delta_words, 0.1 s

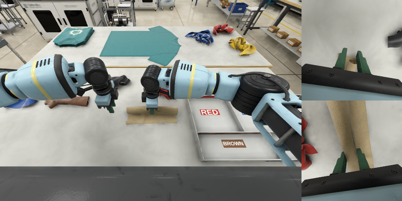R 6 496 331, 0 100 0, -1 0 -100, 27. L -180 453 312, 0 100 0, -1 0 100, 26. Base. Head 0 52. Camera 1360, 0 79 62, 100 0 0

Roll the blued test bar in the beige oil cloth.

R right 1 down 9 away 16 tipaway 0 close 10 L right 0 B500500500 E500500
